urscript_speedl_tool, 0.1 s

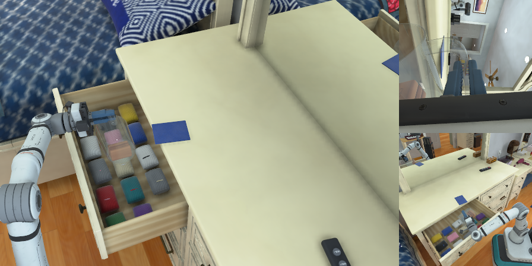R -233 998 934, 98 -11 18, -14 -98 16, 9. Camera 1310, 5 75 66, 100 -6 0

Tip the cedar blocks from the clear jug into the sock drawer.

speedl(in_tool([0.027, 0.002, -0.006, -0.02, 0.06, -0.19]), a=5)
rq_move(255)
